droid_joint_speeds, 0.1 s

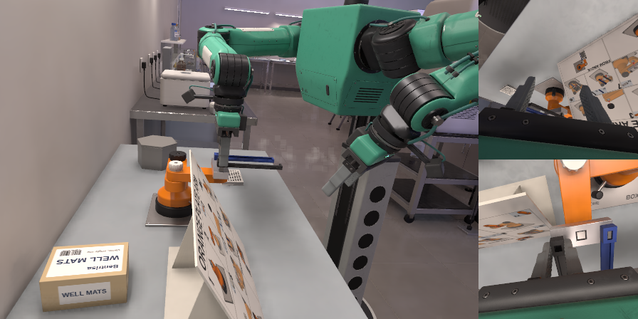R joints 85 -15 -96 72 -94 84 96, 495 239 239, 1 0 -100, -17 -99 0, 19. L joints 52 116 -79 130 117 -44 -64, 315 457 266, 23 -44 -87, 88 48 -1, 70. Torso joints 767. Base. Camera 704 977 515, -30 -89 -34, -95 29 9

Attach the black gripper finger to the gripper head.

[0.00, -0.01, 0.00, -0.04, 0.00, 0.00, -0.03, 1.00, 0.00, 0.00, 0.00, 0.00, 0.00, 0.00, 0.00, 0.37, 0.000, 0.000, 0.000, 0.00]
